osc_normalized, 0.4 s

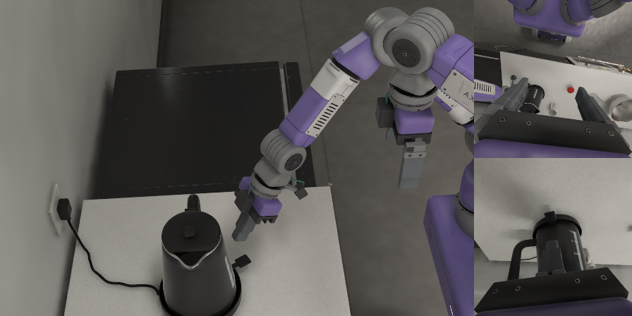R 560 -109 132, 43 21 -88, -45 89 -1, 0. L 293 51 509, 0 0 -100, 0 100 0, 94. Camera 529 812 1305, 2 -70 -71, -100 3 -5

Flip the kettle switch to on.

[0.015, 0.011, -0.307, -0.005, 0.014, 0.079, 1.00, 0.000, 0.000, 0.000, 0.000, 0.000, 0.000, -1.00]
